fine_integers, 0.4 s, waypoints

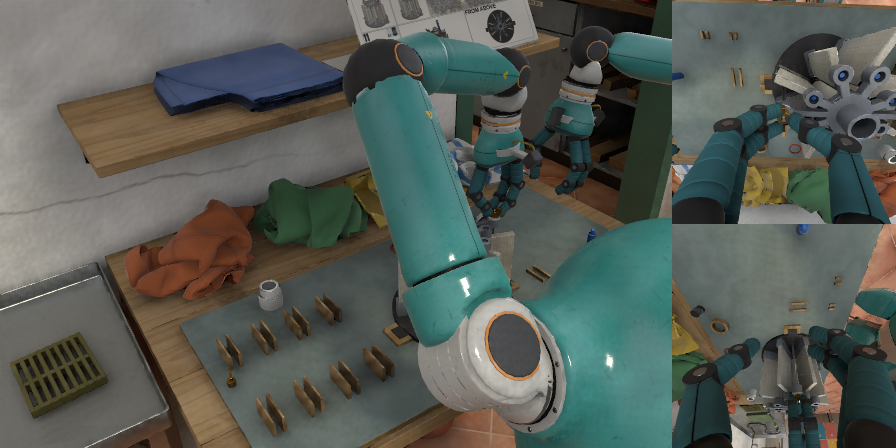R 428 -252 193, 0 26 -97, -100 0 0, 53, tips 0 -36 145, 12 35 146, -12 35 146. L 409 -97 198, 0 0 -100, 2 100 0, 3, tips 0 13 145, 12 -8 146, -12 -7 147. Base. Camera -257 574 753, 74 -41 -53, -51 -86 -6
42795,-25217,19265,-20814,20832,2758,5334,0,-3559,14530,1151,3509,14649,-1152,3462,14640,40904,-9657,19779,369,31377,-20,304,0,1293,14482,1152,-756,14605,-1151,-686,14671,0,0,0

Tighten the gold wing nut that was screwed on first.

42782,-25209,19284,-20813,20830,2753,5362,0,-3589,14533,1152,3564,14645,-1151,3515,14631,40763,-9668,19779,-404,31372,-17,454,0,1509,14486,1151,-960,14606,-1151,-798,14674,3,-3,0
